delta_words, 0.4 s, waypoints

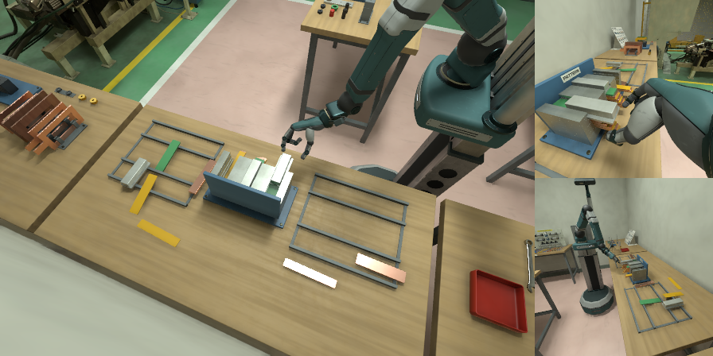R 85 719 518, -31 73 -61, -91 -3 42, 37, tips 15 11 125, 15 83 125, 6 43 74. Base. Camera 842, -1 87 50, 100 1 0

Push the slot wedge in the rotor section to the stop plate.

R right 4 down 3 near 38 ccw 4 open 1t500500500i500501500m501500500
